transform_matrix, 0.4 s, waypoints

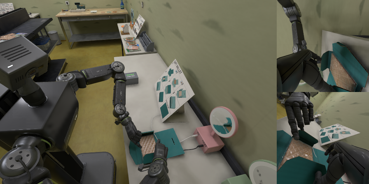R 550 -80 55, 11 36 -93, 28 89 37, 32, tips 13 9 91, 13 70 92, 5 37 63, -8 34 55, -18 33 50. L 461 -15 65, 71 -14 -69, 4 99 -17, 61, tips 13 11 103, 13 -89 104, 5 -36 63, -8 -34 55, -18 -33 50. Base. Camera 429 -382 759, 5 74 -67, 100 -6 0
right matrix: -0.954 0.278 0.110 0.550 0.299 0.885 0.356 -0.080 0.001 0.373 -0.928 0.055; gripper: 0.032; thumb: 0.013 0.009 0.091; index: 0.013 0.070 0.092; middle: 0.005 0.037 0.063; ring: -0.008 0.034 0.055; little: -0.018 0.033 0.050
left matrix: -0.701 0.037 0.712 0.461 -0.094 0.985 -0.144 -0.015 -0.707 -0.168 -0.687 0.065; gripper: 0.061; thumb: 0.013 0.011 0.103; index: 0.013 -0.089 0.104; middle: 0.005 -0.036 0.063; ring: -0.008 -0.034 0.055; little: -0.018 -0.033 0.050
base: 0.000 0.000 0.000

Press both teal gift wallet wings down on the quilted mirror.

right matrix: -0.955 0.276 0.111 0.546 0.298 0.886 0.357 -0.056 0.000 0.373 -0.928 0.035; index: 0.012 0.070 0.092
left matrix: -0.704 -0.058 0.708 0.467 -0.094 0.996 -0.011 -0.041 -0.704 -0.074 -0.706 0.039; thumb: 0.013 0.011 0.104; index: 0.013 -0.090 0.104; little: -0.018 -0.034 0.049
